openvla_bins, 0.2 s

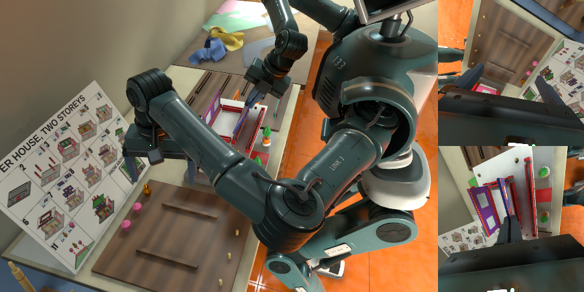R 88 -122 962, -39 56 73, 87 49 9, 3. L -116 64 714, 1 76 65, -100 -5 7, 110. Base. Camera 749, 0 -76 -65

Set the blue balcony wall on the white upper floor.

128 132 131 128 128 129 1 128 128 128 128 128 128 255 128 128 128
